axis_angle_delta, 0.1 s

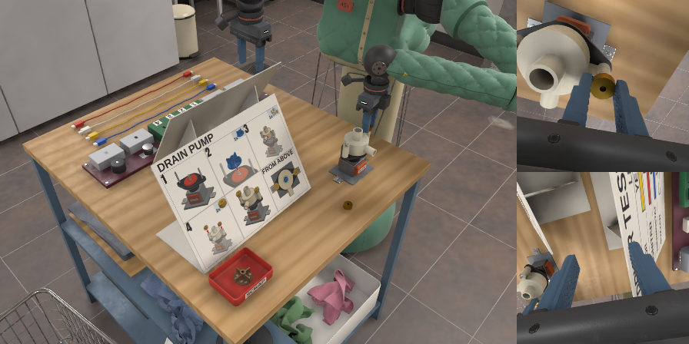R 734 -38 331, 0 0 -100, -18 -98 0, 55. L 560 259 140, 0 0 -100, -100 6 0, 25. Base. Camera 1681 646 948, -62 -43 -65, -57 82 0

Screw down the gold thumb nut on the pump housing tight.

right position: 0.0 0.0 0.0
left position: 0.0 -0.1 -0.1; rotation: 0.00 0.00 -1.00 28.0; gripper: 1.5
base: 0.0 0.0 0.0
